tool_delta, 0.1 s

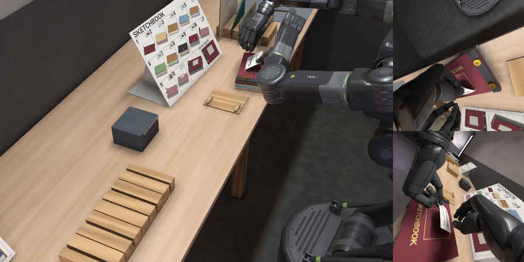R 211 915 1529, -21 94 -27, -58 -34 -74, 4, tips 15 37 124, 21 56 125, 4 56 125, -12 57 121, -28 59 109. L 242 932 1463, -76 56 33, -63 -77 -15, 0, tips 16 -41 125, 18 -50 125, 6 -45 63, -11 -43 56, -22 -42 51. Base. Camera 1016, 0 66 75, 100 0 0

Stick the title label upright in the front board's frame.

R500502500500500500501t500500500i500500501m500500500r500500500l500501500 L501501501t506485495i502514495m500500500r500500500l501501501 B500500500
